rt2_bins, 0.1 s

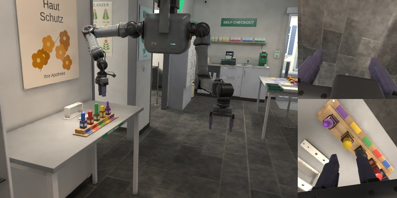R 242 -396 1086, 1 0 -100, 57 82 0, 36. L 465 420 1026, 0 0 -100, 0 -100 0, 94. Base. Camera 1745 386 1473, -93 -27 -24, -29 96 3

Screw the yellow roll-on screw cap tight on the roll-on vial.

0 128 128 129 128 128 128 157 128 128 128 128 128 128 0 128 128 128
